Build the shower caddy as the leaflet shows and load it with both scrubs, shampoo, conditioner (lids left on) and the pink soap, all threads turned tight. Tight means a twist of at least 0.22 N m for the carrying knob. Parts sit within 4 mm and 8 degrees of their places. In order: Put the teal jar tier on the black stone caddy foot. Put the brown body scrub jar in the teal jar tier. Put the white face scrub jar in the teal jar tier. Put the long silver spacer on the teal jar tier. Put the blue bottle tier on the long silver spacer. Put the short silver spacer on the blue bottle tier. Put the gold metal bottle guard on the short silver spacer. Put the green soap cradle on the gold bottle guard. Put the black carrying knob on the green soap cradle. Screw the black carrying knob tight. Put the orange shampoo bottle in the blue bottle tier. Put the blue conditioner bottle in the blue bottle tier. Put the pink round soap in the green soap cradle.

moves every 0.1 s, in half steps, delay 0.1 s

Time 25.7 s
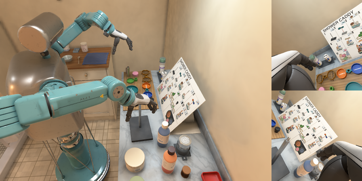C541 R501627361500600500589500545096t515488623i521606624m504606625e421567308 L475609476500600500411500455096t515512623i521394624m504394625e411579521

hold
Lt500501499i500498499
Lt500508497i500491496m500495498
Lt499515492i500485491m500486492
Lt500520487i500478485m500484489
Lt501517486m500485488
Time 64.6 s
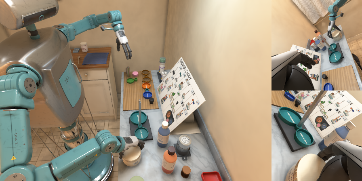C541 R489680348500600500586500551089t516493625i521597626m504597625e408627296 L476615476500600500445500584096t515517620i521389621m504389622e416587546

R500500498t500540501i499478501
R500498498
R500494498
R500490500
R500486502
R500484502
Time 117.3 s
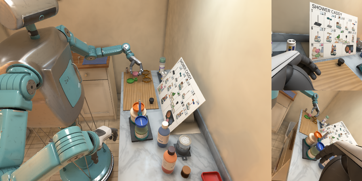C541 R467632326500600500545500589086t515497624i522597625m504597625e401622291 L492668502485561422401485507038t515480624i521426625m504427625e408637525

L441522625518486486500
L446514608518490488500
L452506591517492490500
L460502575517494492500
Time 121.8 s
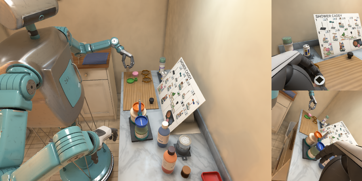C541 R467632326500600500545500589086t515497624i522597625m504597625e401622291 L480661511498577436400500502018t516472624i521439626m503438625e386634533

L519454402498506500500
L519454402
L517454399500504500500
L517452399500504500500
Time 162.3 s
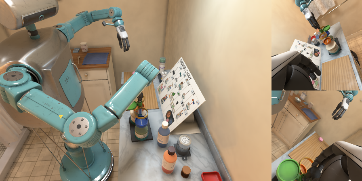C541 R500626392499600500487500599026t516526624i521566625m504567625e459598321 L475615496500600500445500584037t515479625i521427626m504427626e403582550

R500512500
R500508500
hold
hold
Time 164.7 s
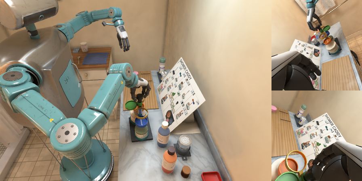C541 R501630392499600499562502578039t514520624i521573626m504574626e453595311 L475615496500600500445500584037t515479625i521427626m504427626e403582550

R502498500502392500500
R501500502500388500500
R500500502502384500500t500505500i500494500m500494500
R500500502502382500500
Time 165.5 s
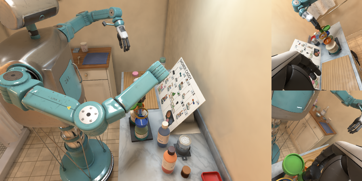C541 R501630392499600500459500591030t515522625i521568626m504566626e462596327 L475615496500600500445500584037t515479625i521427626m504427626e403582550

R500500498500616500500t500504500i500495499m500498499
R502502499500612498500t501509499i500492498m500496498
R500502498500608498500t501514497i500489497m500495497
R499502498500608498500t501514496i499490497e493506494
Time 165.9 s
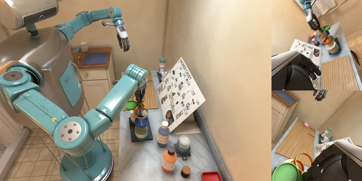C541 R501630392499600499537502593029t515523625i521566626m504565626e454596313 L475615496500600500445500584037t515479625i521427626m504427626e403582550

R500500498500612500500t502513497
R500500498498616500500m501494497
R500500498499618498500t502508499i500493499m501496499
R498500500499618498500t500502500i500498500m500499500e544500579
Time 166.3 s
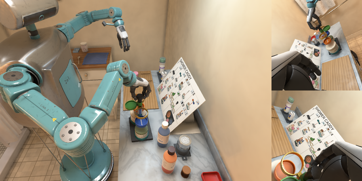C541 R501630392498600499592502539027t515524624i521566626m504566626e455596315 L475615496500600500445500584037t515479625i521427626m504427626e403582550

R498500500499590498500t499500500i500501500m499501500e537480565 L498500500
R498500500498508500500t500499500i500501500m499501500
R498500500500428500500t500498500i500502500m500501500
R499500498502390500500t500497500i500502500m500502500
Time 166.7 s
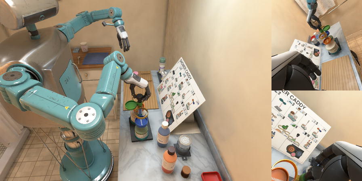C541 R501630392499600500599501488030t514523624i522568626m503568626e461594324 L475615496500600500445500584037t515479625i521427626m504427626e403582550

R499500498502384500500t500495500i500506499m501507499
R500498500502388499500t501498500i499505499
R502498500502392499500t501500500m501504499
R502498499502394499500i499501500
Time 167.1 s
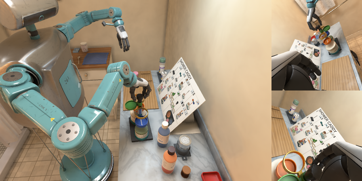C541 R500630392499600499572502570040t515519624i521574625m504574625e453595311 L475615496500600500445500584037t515479625i521427626m504427626e403582550

R502498500502394500500i500499500m500499500
R501500502502390500500
R501500502502386500500t500502500
R500500502502384500500t500505500i500495500m500495500
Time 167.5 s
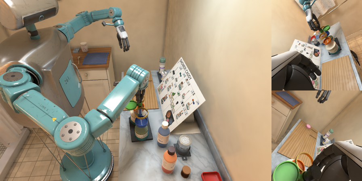C541 R501630392499600499513501599039t515520624i521574625m504574625e456596315 L475615496500600500445500584037t515479625i521427626m504427626e403582550

R498500501500388498500
R500500500500458498500t500504500i500495500m500495500
R500500500498546500500t500499500i500495500m500495500e482498458
R499500498496602499500i500495500m500495500
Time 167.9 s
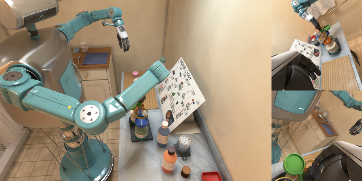C541 R501630392499600500451499587032t515522625i521569625m504569625e463596330 L475615496500600500445500584037t515479625i521427626m504427626e403582550

R499500498498616500500i500501500m500495500
R500500500500614498500t500502500i500498500m500499500
R502500499500610498500t501508499i500495499m500498499
R500500498500608498500t501513498i499491498m500497498e482500475
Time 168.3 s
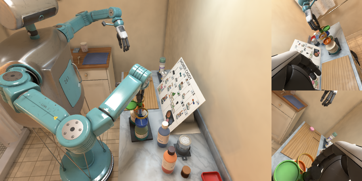C541 R501630392499600499534502594030t515522625i521568626m504566626e454595312 L475615496500600500445500584037t515479625i521427626m504427626e403582550

R498500500500610498500t502514497i499491497m500495498
R500500500500612500500
R500500500500614500500i500490497
R500500500498616500500t501506499i500495499m500497499
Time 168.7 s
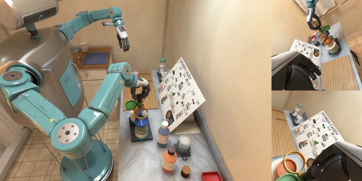C541 R501630392499600499586502551027t514525624i521567625m504566625e454595313 L475615496500600500445500584037t515479625i521427626m504427626e403582550

R500500502498618500500t499500500i500500501m500501500e547498584
R500498502499568498500t500499500i499501500e528482551
R498500501498480500500t500498500i499502500m500502500
R499500498500412500500t501498500i500502500m500502500
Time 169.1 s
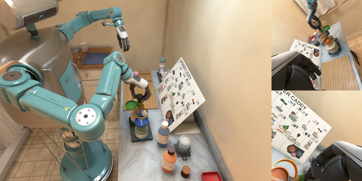C541 R501630392499600500599501483030t513523624i521568626m504568626e461594326 L475615496500600500445500584037t515479625i521427626m504427626e403582550

R499502496501386502500t500498500i500503500m500503500
R500500498502384500500t500498500i500504500m500504500
R500498502502388500500m500503500
R500498502502392500500t501499500m500502500
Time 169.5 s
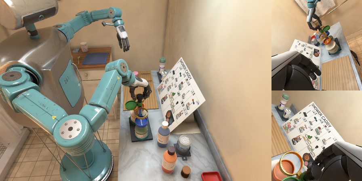C541 R501630392499600499586502551036t514521624i521572626m504571626e454594313 L475615496500600500445500584037t515479625i521427626m504427626e403582550

R502500500502394500500
R502500500502394500500
R502500500502390500500
R500498500502384500500t500504500i500495500m500496500
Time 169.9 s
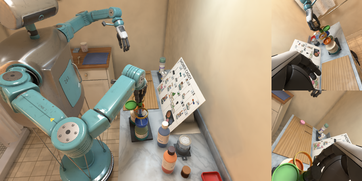C541 R501630392499600499527502596038t515520624i521574626m504573626e455595313 L475615496500600500445500584037t515479625i521427626m504427626e403582550

R500500502502382500500t500506500i500493500m500494500
R500500502502394499500i500493500
R500500502500434500500t501500500i500493500m500494500
R498500500498474500500i500498500m500494500
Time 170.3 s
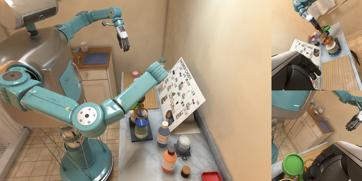C541 R501630392499600501444499583030t515523625i521568626m504567626e464595333 L475615496500600500445500584037t515479625i521427626m504427626e403582550

Rt500501500i500499499m500494500
R500500498i500497499m500499500
Rt500507499i500492499m501498499
R500500498500526500500t501517496i500486497m501495497
